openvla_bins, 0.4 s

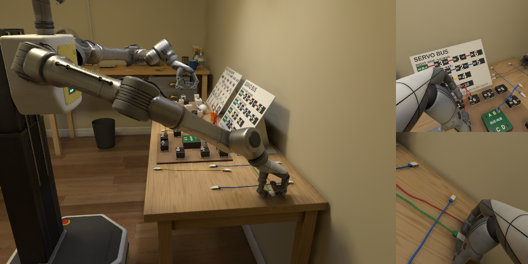R 248 209 941, -1 94 35, 99 -3 11, 11, tips 16 31 122, 18 70 124, 7 47 80, -11 44 71. L -54 -203 1336, 3 100 -7, -99 2 -12, 16, tips 16 -28 122, 18 -73 124, 7 -47 80, -11 -44 71. Base. Camera 1285, 1 -94 -35

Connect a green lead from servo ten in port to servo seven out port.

127 129 128 128 128 128 19 127 128 128 128 128 128 128 128 129 128 128 129 128 128 128 128 128 128 39 128 128 128 128 128 128 128 128 128 128 128 128 128 128 128
